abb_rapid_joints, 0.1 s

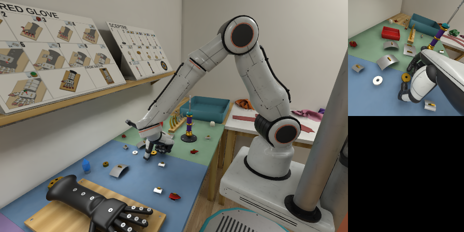R joints -36 26 117 -68 67 144, 552 153 779, 30 3 -95, 9 -100 0, 27, tips 23 33 154, 23 101 156, 9 62 105, -14 57 94, -30 55 85. Torso joints 430. Base. Camera 39 668 1281, 55 -75 -37, -81 -59 0
MoveAbsJ [-36.0,25.7,116.6,-68.2,67.2,143.8], vmax, fine, tool0;
g_MoveTo 27.1;
Set_thumb [23.4,33.1,154.2];
Set_index [23.3,100.6,156.4];
Set_middle [9.2,62.3,105.3];
Set_ring [-14.2,57.0,93.7];
Set_little [-30.4,55.3,84.5];
Set_torso [430.0];
Set_base [0.0,0.0,0.0];

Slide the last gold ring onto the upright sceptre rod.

g_MoveTo 20.6;
Set_thumb [23.9,38.6,154.2];
Set_index [23.8,96.1,156.4];
Set_middle [9.2,62.0,104.9];
Set_ring [-14.0,57.5,93.4];
Set_little [-30.0,55.3,84.6];
